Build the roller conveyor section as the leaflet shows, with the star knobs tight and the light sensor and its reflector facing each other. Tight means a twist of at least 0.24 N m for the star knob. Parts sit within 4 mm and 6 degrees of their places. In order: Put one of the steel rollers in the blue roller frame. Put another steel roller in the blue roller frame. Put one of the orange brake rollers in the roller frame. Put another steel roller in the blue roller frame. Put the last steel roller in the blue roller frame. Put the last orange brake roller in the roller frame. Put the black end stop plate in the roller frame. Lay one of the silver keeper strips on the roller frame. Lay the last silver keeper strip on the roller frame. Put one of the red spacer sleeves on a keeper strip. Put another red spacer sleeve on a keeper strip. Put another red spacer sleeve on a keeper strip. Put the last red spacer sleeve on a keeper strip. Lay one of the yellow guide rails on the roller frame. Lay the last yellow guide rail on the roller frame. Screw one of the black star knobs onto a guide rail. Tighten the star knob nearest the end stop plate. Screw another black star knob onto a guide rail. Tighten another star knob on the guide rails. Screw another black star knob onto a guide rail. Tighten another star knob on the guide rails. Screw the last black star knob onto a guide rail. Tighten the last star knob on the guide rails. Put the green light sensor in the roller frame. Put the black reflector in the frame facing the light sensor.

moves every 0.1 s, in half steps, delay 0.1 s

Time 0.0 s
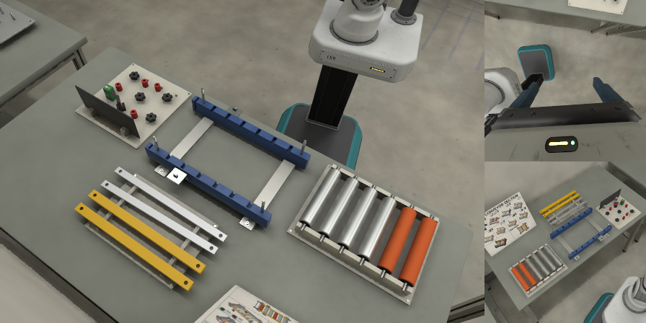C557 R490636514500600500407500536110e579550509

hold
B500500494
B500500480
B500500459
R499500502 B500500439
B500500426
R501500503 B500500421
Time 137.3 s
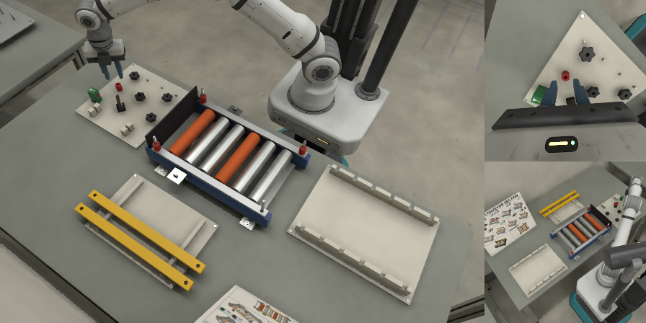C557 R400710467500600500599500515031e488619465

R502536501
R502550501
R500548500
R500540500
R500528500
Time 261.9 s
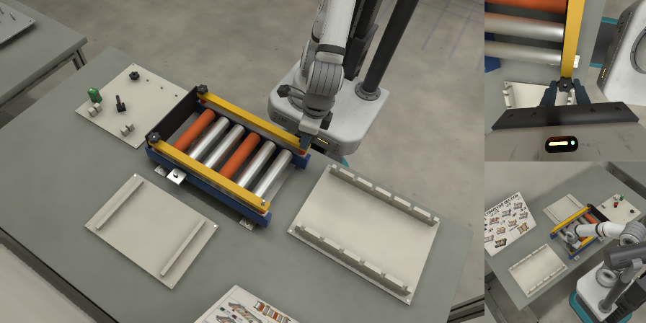C557 R548696393499600500546500589033e566583467

R497498501500620500500
R497498501500620500500
R497498501500612500500
R497498501500572500500
hold
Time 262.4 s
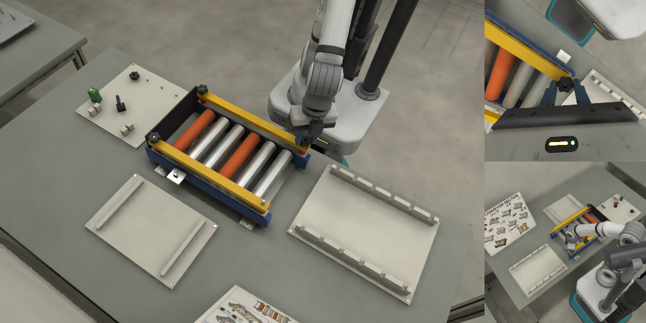C557 R547696393500600501600500505033e565583467

hold
hold
R500500500500500500500
hold
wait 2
R499500502500498500510
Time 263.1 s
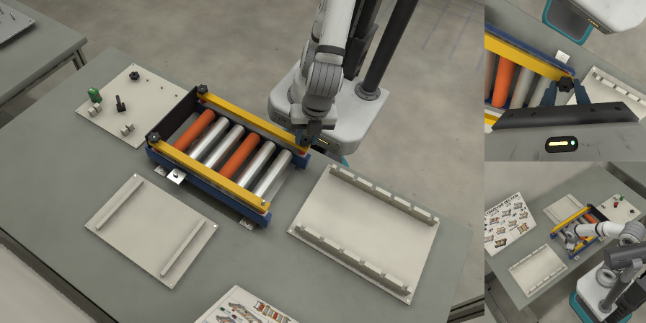C557 R547696393499600501600501500033e565583467

R497498501500490500500
R497498501501450498500
R500500500501406498500
R501500498500384500500
R500500500500380500500
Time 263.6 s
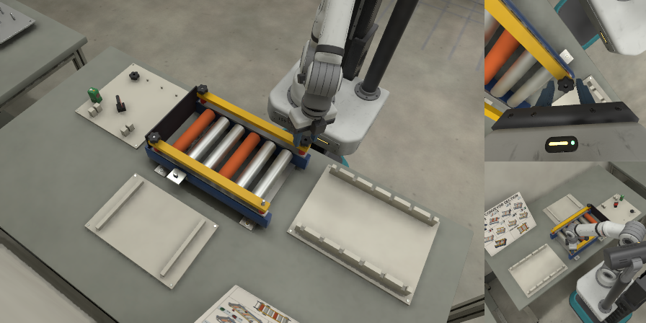C557 R547696393499600501584500555043e565583467

R500500500500380500500
R500500500500380500500
R500500500500380500500
R500500500500380500500
R500500500500380500500
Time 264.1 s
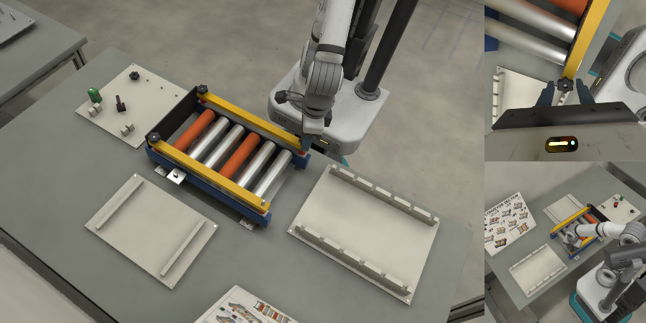C557 R547696393499600500489500599043e566583468

R500500500500378500500
R500500500500378500500
R500498500500380500500
R500498500500380500500
R500500500500380500500
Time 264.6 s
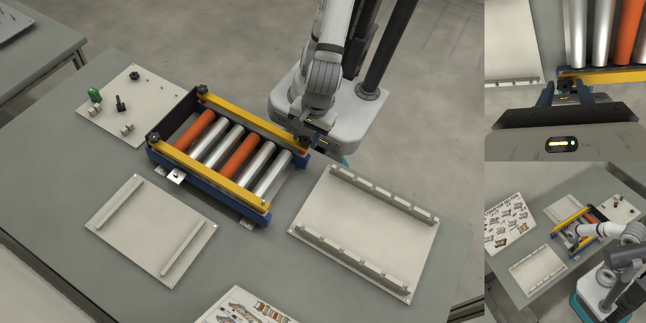C557 R547695393500600499410500544043e566583468

R500500500500380500500
R500500500500380500500
R500500500500380500500
R500500500500380500500
R500500500499380502500
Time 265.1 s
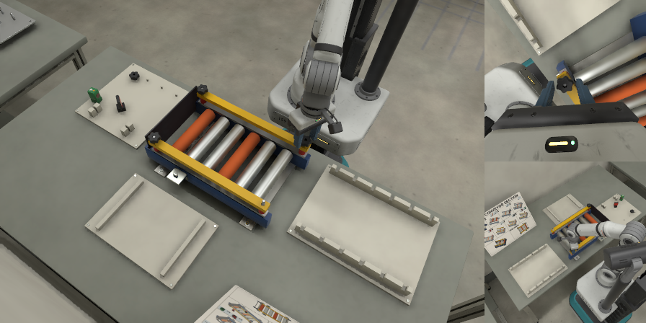C557 R547696393501600499427501431043e566583468

R500500500499380502500
R500500500500380500500
R500500500500380500500
R500500500500380500500
R500498500500380500500
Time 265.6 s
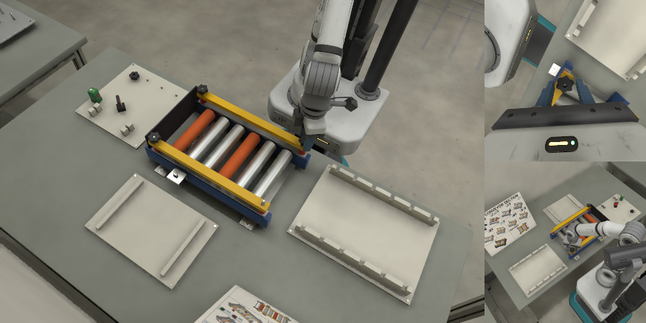C557 R547696393501600501529500404043e565583467

R500498500500380500500
R499500502500388500500
R499500502500428500500
R500500500
hold
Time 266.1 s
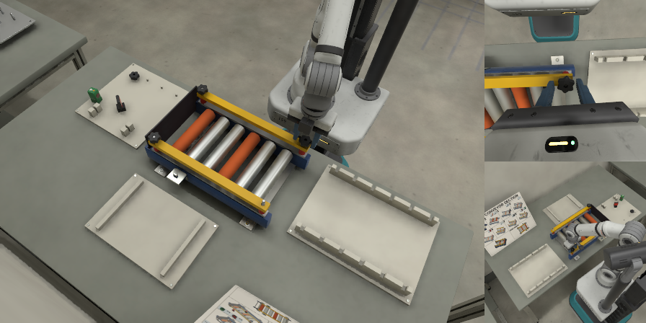C557 R547696393500600501587500451043e565583467

hold
R500500500500502500479
R500500500500510500500
R500500500500550500500
R500500500500594500500
R500500500500616500500
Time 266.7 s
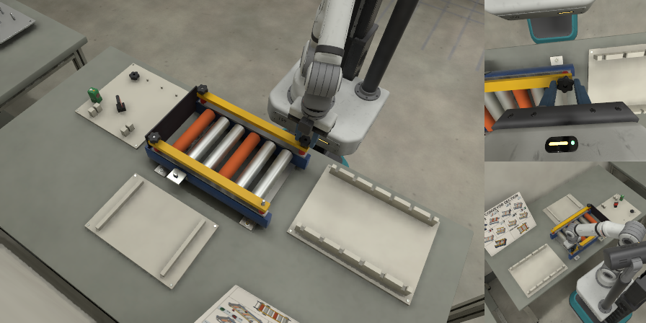C557 R547696393501600501572500431033e565583467

R500500500500620500500
R500500500500620500500
R500500500500620500500
R500500500500620500500
R500500500500620500500
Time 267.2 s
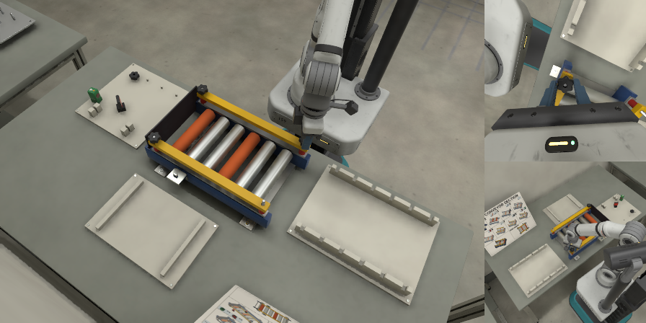C557 R547696393501600500471500404033e566583467

R498500499500620500500
R498500499500620500500
R498500499500622500500
R498500499500622500500
R498500499500620500500
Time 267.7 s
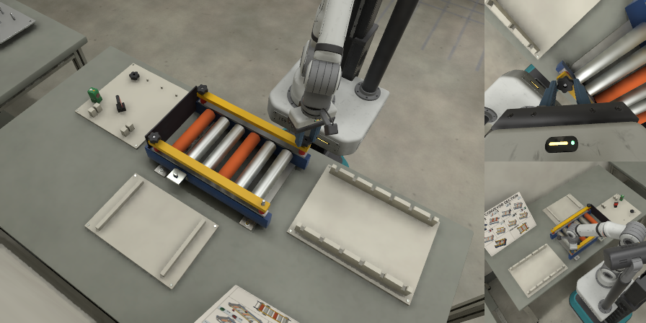C557 R547696393500600499401500484033e566583468

R498500499500620500500
R498500499500620500500
R498500499500620500500
R498500499500620500500
R496500499500620500500
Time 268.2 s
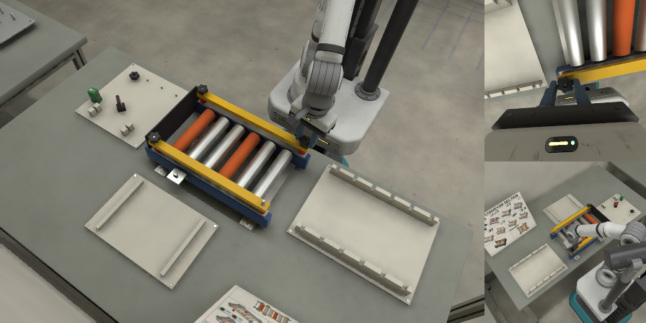C557 R548696393499600499441500581033e566583468

R496500499500620500500
R496500499500620500500
R498500499500622500500
R497500501500622500500
R497500501500620500500
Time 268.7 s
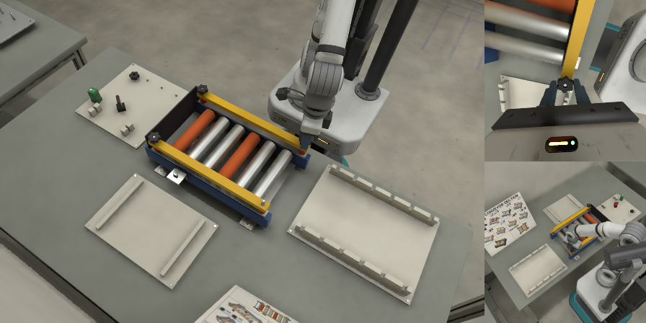C557 R548696393499600500546500589033e565583467

R497500501500620500500
R497500501500620500500
R497500501500612500500
R497500501500572500500
hold
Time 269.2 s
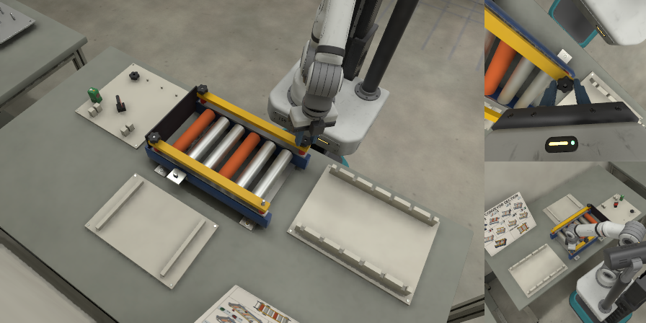C557 R547696393499600501599500512033e565583467

hold
hold
R500500500500500500500
hold
hold
hold
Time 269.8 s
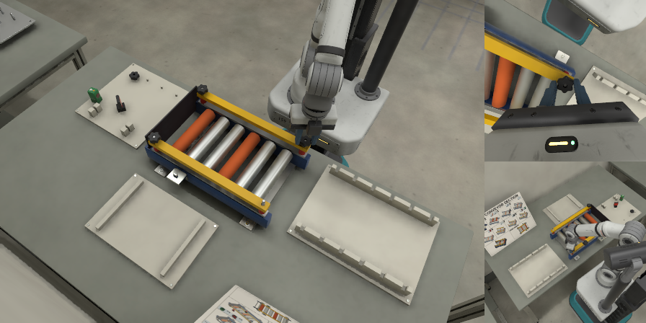C557 R547696393499600501600501500033e565583467

R498500499500498500510
R497500501500490500500
R497500501500448500500
R500500500500404500500
R500500500500384500500
R500500500500382500500
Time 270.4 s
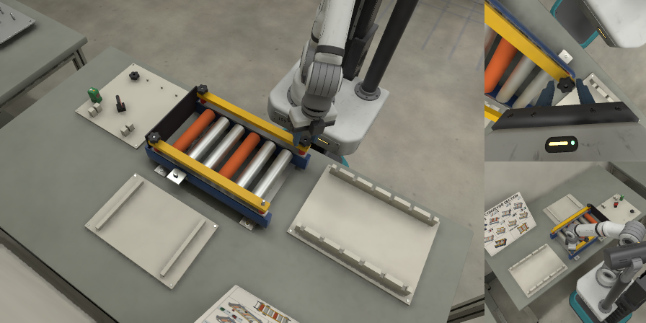C557 R547696393499600501589501545043e565583467

R500498500500380500500
R500498500500380500500
R500500500500380500500
R500500500502380501500
R500500500502380501500
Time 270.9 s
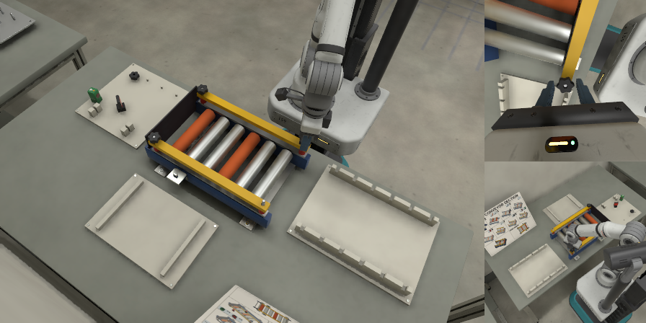C557 R547696393499600499511501599043e566583468

R501500498500380500500
R500500500500380500500
R500500500500380500500
R500500500500380500500
R500500500500380500500
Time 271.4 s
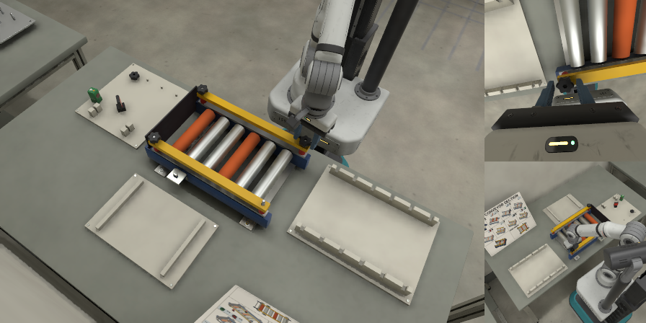C557 R547696393499600499416500555043e566583468

R500500500500380500500
R500500500500380500500
R500500500500378500500
R500500500499378502500
R500500500499380502500
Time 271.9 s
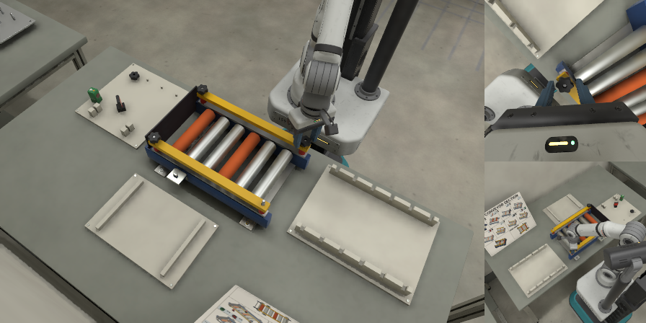C557 R547696393501600499414501449043e566583467

R500498500500380500500
R500498500500380500500
R500500500500380500500
R499500502500380500500
R500500500500380500500
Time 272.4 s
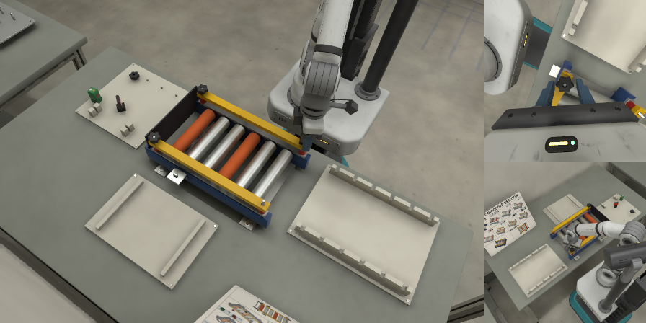C557 R547696393501600500507500400043e565583467

R500500500499380502500
R500500500500388500500
R499500502500430500500
R500500500500474500500
hold
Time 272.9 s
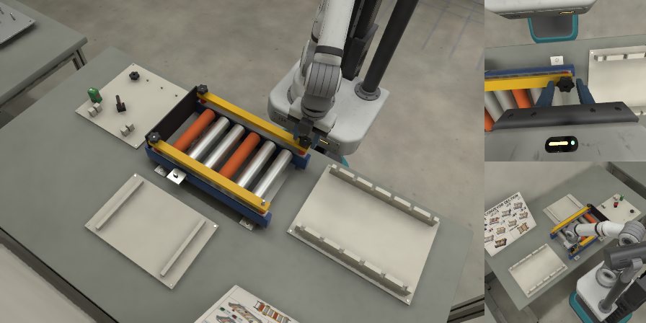C557 R547696393500600501586501450043e565583466

hold
R500498500500502500479
R500498500498510499500
R500500500498550499500
R500500500500594500500
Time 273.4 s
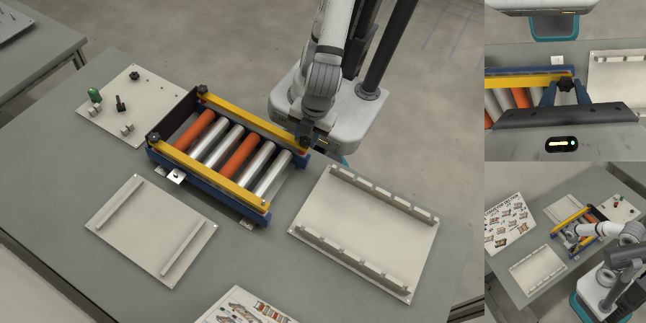C557 R547696393500600501583500444034e565583467

R500500500500616500500
R500500500500620500500
R500500500500620500500
R500500500501620498500
R500500500501620498500
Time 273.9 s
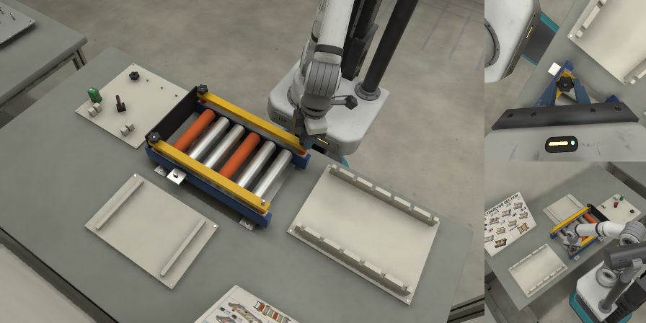C557 R547696393501600500492500400033e566583467

R500500500500620500500
R500500500500620500500
R499500497500620500500
R499500497500620500500
R499500497500620500500
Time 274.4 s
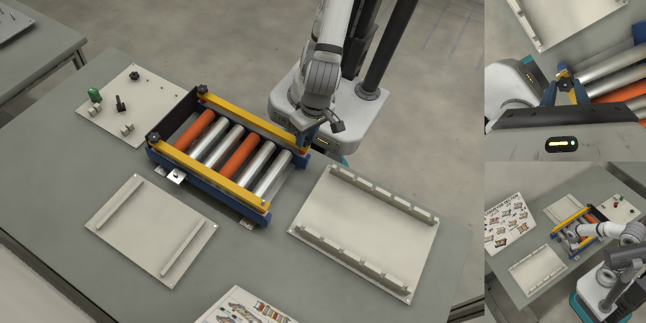C557 R547696393501600499407500462033e566583468

R499500497500620500500
R499500497500620500500
R498500499500622500500
R498500499500622500500
R496500499500620500500
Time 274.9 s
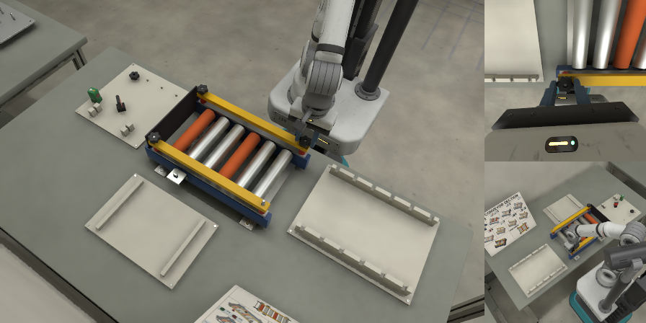C557 R548696393499600499425500566033e566583468

R496500499500620500500
R496500499500620500500
R496502499500620500500
R496502499500620500500
R496502501500620500500
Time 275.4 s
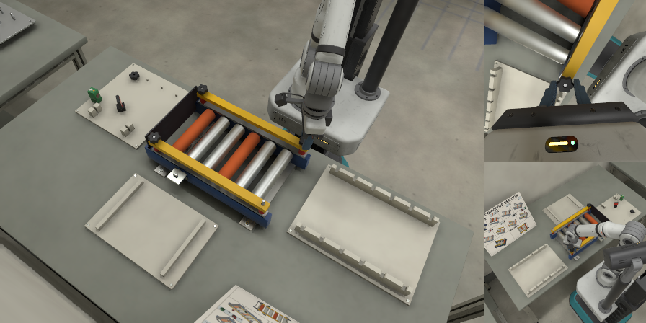C557 R548696393499600500525500597033e565583467

R497502501500620500500
R497502501500620500500
R497502501500620500500
R497502501502612501500
R497500501502572501500
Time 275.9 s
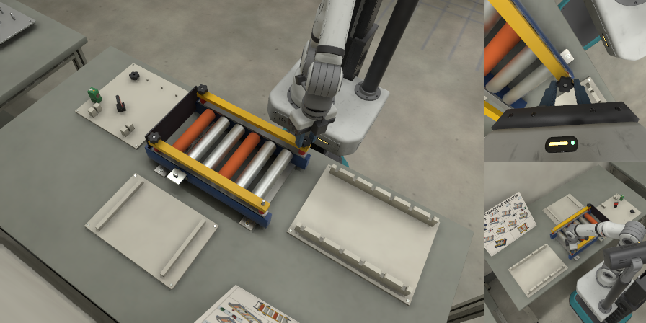C557 R547696393500600501598500522033e565583467

R497500501500528500500
hold
hold
R500500500
hold
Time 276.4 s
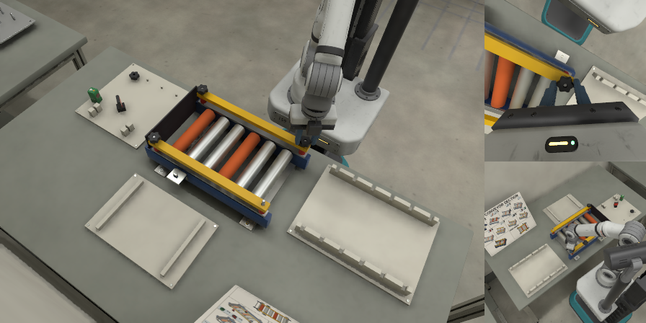C557 R547696393500600501600500500033e565583467

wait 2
R497500501500498500510
R497500501500490500500
R497500501500452500500
R497500501500410500500
R500500500500390500500
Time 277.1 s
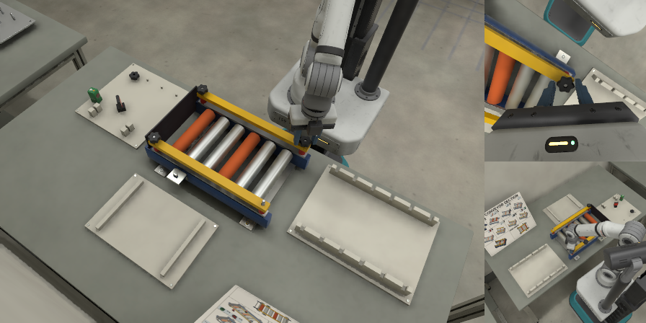C557 R547696393500600501597500524043e565583467

R501500498500386500500
R500500500500386500500
R500500500500386500500
R500500500500388500500
R500500500500388500500
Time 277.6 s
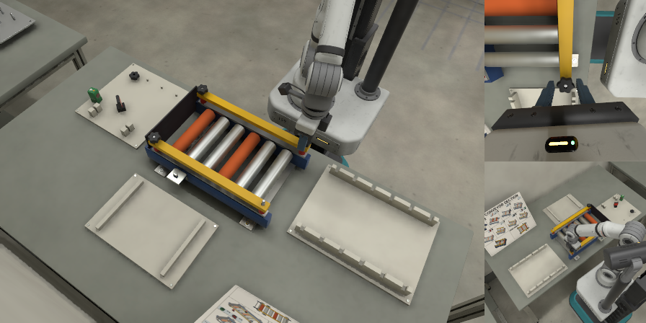C557 R547696393499600500538500592043e565583467

R500500500500386500500
R500500500500386500500
R501500498500386500500
R503500499500386500500
R502500501500386500500
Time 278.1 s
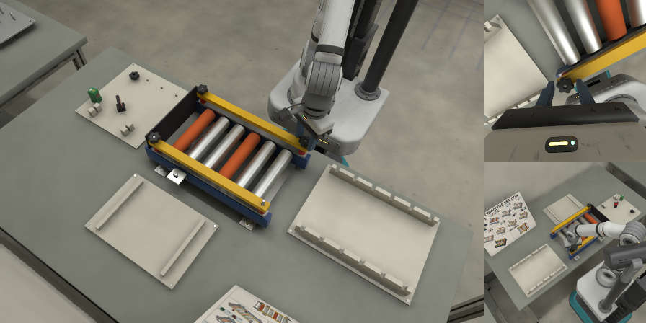C557 R547696393499600499439500579043e566583467

R500500500500388500500
R500500500500388500500
R500500500499386502500
R500500500499386502500
R500498500500386500500
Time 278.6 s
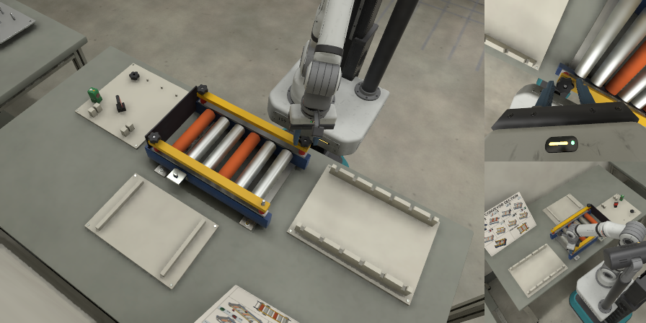C557 R547696393500600499403500477043e566583468

R500498500500386500500
R500500500500394500500
R502500501500434500500
R500500500500476500500
hold
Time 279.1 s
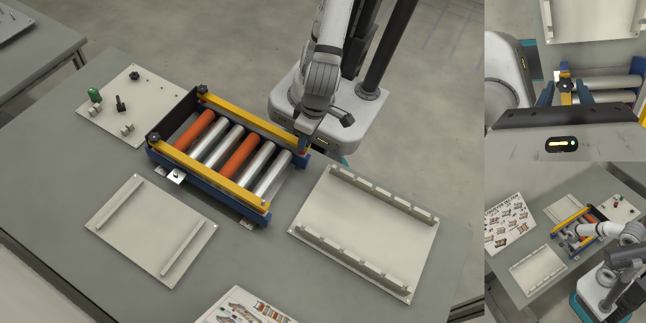C557 R548696393501600500450500413043e566583467

hold
R500500500500500500479
R500500500500508500500
R500500500500548500500
R500500500500588500500
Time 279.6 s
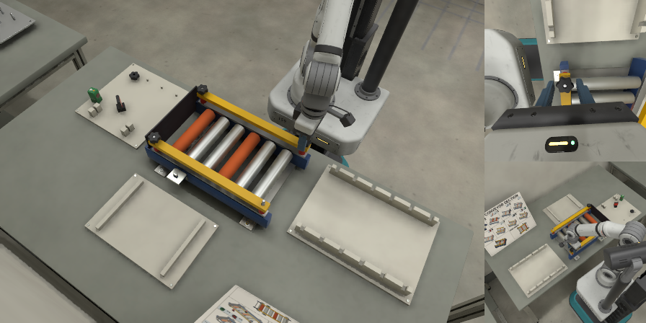C557 R548696393501600499445500416043e566583467

R500500500500606500500
R500500500500610500500
R500500500500610500500
R500500500500610500500
R500500500501612498500
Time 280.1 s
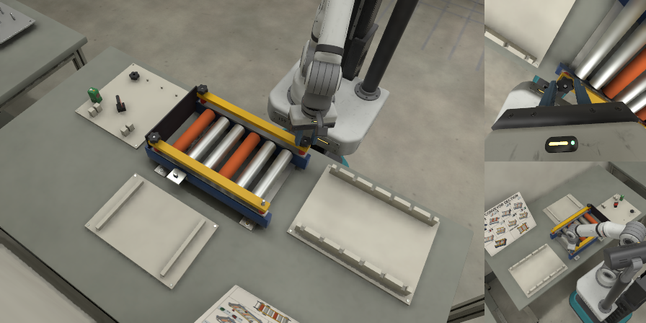C557 R547696393500600499400500499034e566583468

R500500500501612498500
R500500500500610500500
R500500500500606500500
R500500500500588500500
R500500500500566500500
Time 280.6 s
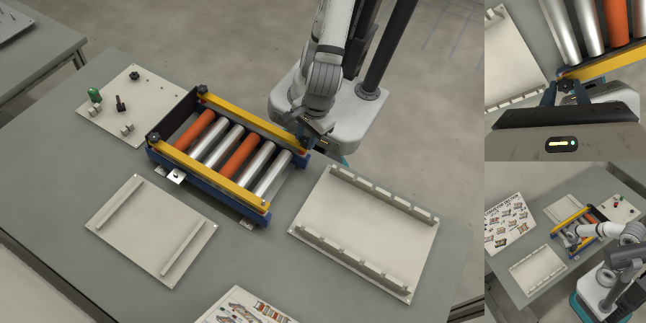C557 R547696393499600499450500586034e566583467

R500500500500554500500
R502500501500550500500
R503500499500550500500
R503500499500552500500
R503500499500552500500
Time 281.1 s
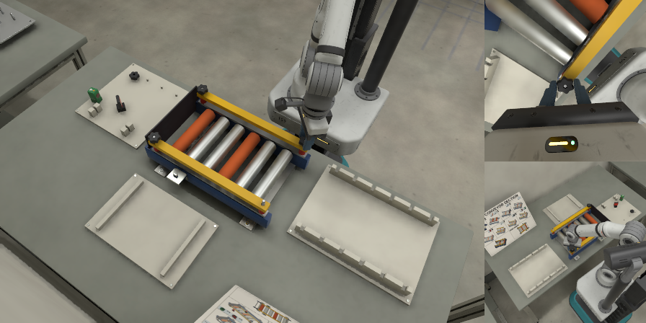C557 R547696393499600500491500600034e565583467

R503500499500552500500
R501500498500552500500
R501500498500550500500
R501500498500550500500
R501500498500552500500
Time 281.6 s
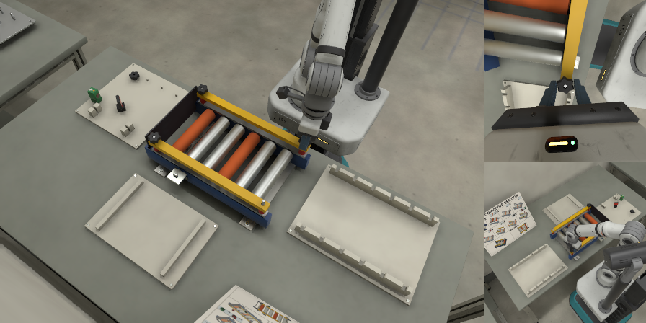C557 R547696393498600501542500591034e565583467

R501500498500552500500
R501500498498552499500
R501500498498552499500
R501500498500550500500
R501500498500538500500
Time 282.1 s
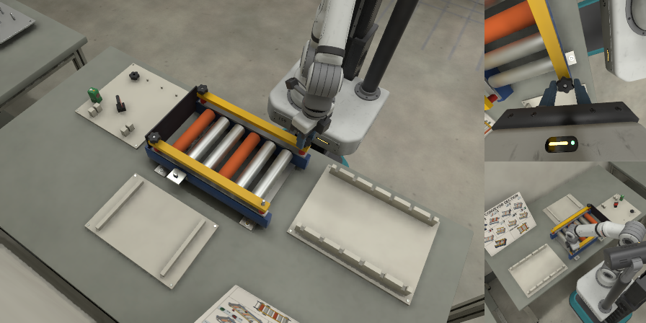C557 R547696393499600501578500562033e565583466

R500500500500526500500
R500500500500520500500
R500500500500500500500
hold
hold
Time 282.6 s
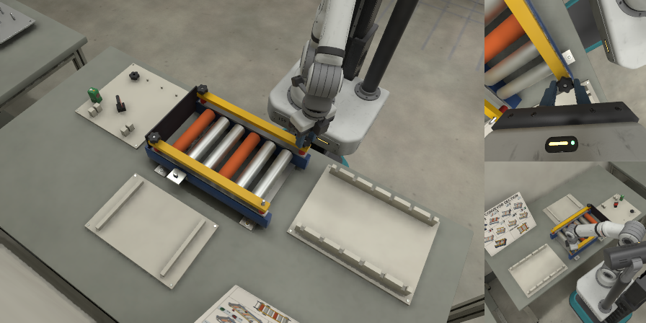C557 R547696393499600501584500554033e565583466

hold
hold
hold
R500500500500504500500
R500500500500510500500
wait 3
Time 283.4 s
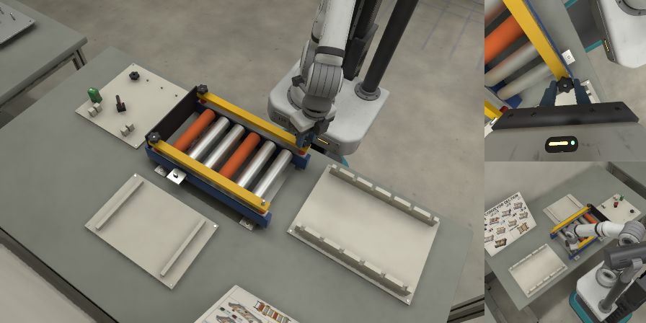C557 R547696393499600501586500552033e565583466

R500500500500504500511
hold
R500500500500502500500
hold
hold
hold
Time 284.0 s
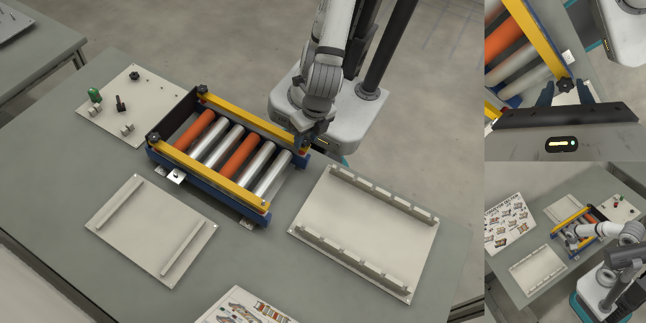C557 R547696393499600501586500551044e565583466

R500492500
R500480500
R494470504500498500500
R486468510500492500500
R462474525500480500500
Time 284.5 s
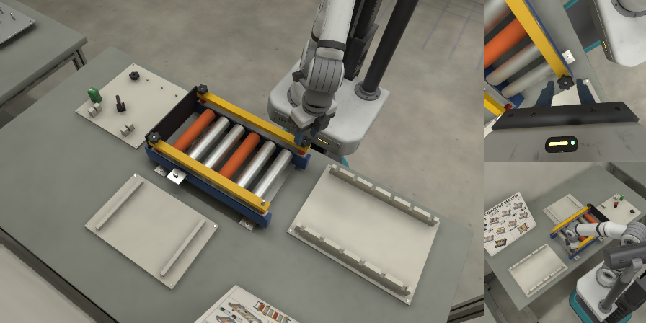C557 R546691394499600501585500553044e566583471

R430486546500466500500
R406494562500454500500
R393496568502446501500
R390494571501444503500
R387494574501444503500
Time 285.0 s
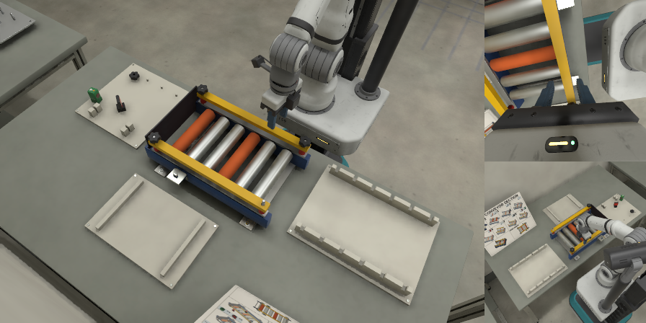C557 R525689407500600501561500580044e571584474

R387494574501442503500
R388496572502442501500
R388496572502444501500
R387496574501444503500
R387496574501442503500
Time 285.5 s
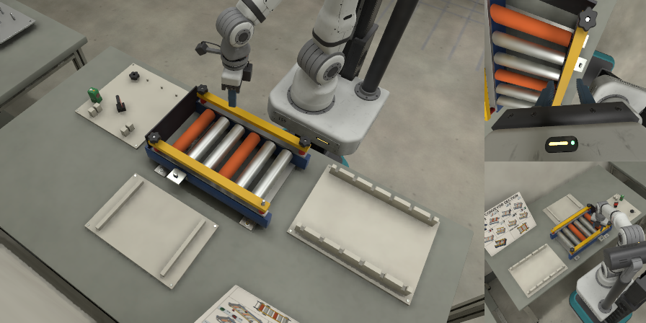C557 R493687428500600499508501600044e566583464

R387496574501442503500
R387496574502444501500
R389498575504444501500
R387514574503442503500
R388538572501442503500
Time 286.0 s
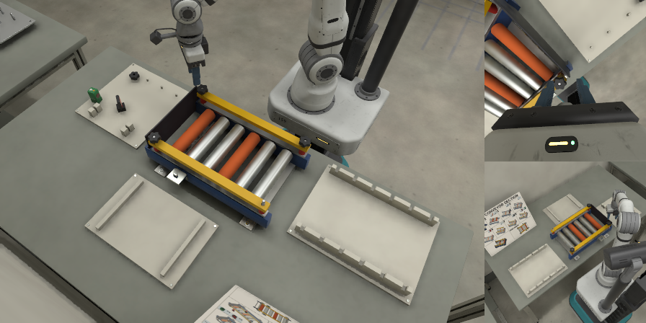C557 R463687447499600500457500590044e545585460

R385556574500444500500
R385562574502444501500
R387562574502444501500
R388562572501442503500
R390564571501444503500
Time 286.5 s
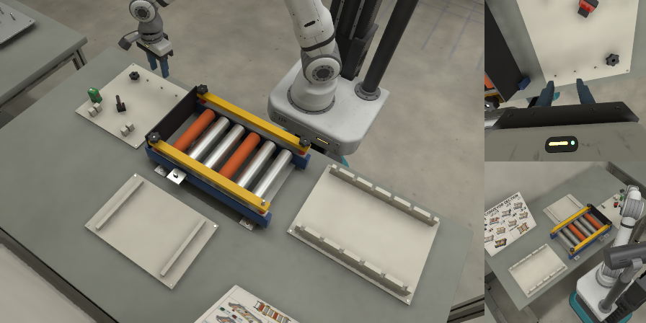C557 R433703466500600499418501557044e514597464

R395564569502448501500
R411550559500456500500
R431526545499464502500
R455506529501476503500
R476500515501488503500
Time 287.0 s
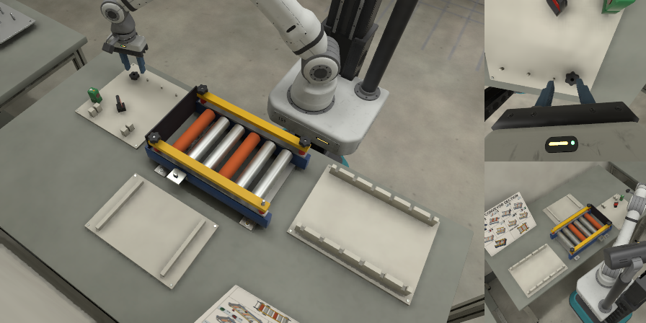C557 R413712480501600499403501524044e495611471

R487502506
R495500503500498500500
hold
R500500500
hold
hold
